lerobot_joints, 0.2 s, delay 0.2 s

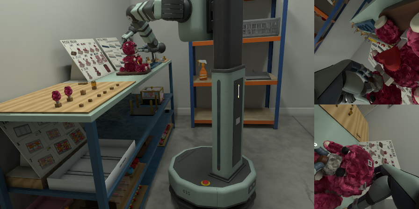R joints 106 -1 35 39 1 -46 -80, 683 -2 966, 24 -4 -97, 18 98 1, 60, tips 12 -10 103, 13 89 104, 5 37 63, -8 34 55. L joints 97 -2 41 98 -20 89 -150, 577 -22 944, 87 49 1, -49 87 -1, 14, tips 14 -25 105, 20 -51 105, 4 -51 105, -8 -37 47. Torso joints 712. Base. Camera -654 1120 1026, 66 -69 -28, -73 -68 -7
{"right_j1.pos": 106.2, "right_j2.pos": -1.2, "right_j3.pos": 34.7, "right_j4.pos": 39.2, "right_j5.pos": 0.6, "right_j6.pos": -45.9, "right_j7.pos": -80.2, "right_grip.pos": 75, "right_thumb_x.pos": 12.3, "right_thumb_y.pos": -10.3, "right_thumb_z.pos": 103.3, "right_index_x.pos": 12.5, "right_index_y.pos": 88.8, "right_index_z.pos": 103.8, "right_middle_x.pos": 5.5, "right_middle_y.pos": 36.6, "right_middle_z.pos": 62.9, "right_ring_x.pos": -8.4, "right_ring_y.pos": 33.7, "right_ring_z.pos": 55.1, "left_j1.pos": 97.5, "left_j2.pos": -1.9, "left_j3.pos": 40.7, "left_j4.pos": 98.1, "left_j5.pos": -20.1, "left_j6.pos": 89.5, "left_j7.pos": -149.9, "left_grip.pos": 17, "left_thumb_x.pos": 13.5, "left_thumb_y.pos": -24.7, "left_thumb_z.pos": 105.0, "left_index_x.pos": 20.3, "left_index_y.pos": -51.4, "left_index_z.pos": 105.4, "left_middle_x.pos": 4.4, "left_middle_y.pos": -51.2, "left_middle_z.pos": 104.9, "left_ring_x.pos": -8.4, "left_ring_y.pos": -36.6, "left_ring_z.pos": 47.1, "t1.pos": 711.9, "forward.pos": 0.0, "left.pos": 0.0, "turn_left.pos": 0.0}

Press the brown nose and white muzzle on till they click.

{"right_j1.pos": 106.2, "right_j2.pos": -1.1, "right_j3.pos": 34.8, "right_j4.pos": 39.2, "right_j5.pos": 0.6, "right_j6.pos": -45.9, "right_j7.pos": -80.2, "right_grip.pos": 75, "right_thumb_x.pos": 12.3, "right_thumb_y.pos": -10.5, "right_thumb_z.pos": 103.4, "right_index_x.pos": 12.4, "right_index_y.pos": 88.1, "right_index_z.pos": 103.8, "right_middle_x.pos": 5.5, "right_middle_y.pos": 36.6, "right_middle_z.pos": 63.1, "right_ring_x.pos": -8.5, "right_ring_y.pos": 33.8, "right_ring_z.pos": 54.5, "left_j1.pos": 97.4, "left_j2.pos": -2.2, "left_j3.pos": 40.8, "left_j4.pos": 98.4, "left_j5.pos": -20.0, "left_j6.pos": 90.1, "left_j7.pos": -149.9, "left_grip.pos": 0, "left_thumb_x.pos": 12.5, "left_thumb_y.pos": -32.7, "left_thumb_z.pos": 103.0, "left_index_x.pos": 19.3, "left_index_y.pos": -46.8, "left_index_z.pos": 104.2, "left_middle_x.pos": 5.0, "left_middle_y.pos": -46.7, "left_middle_z.pos": 103.3, "left_ring_x.pos": -8.4, "left_ring_y.pos": -35.6, "left_ring_z.pos": 48.1, "t1.pos": 711.9, "forward.pos": 0.0, "left.pos": -0.1, "turn_left.pos": 0.0}
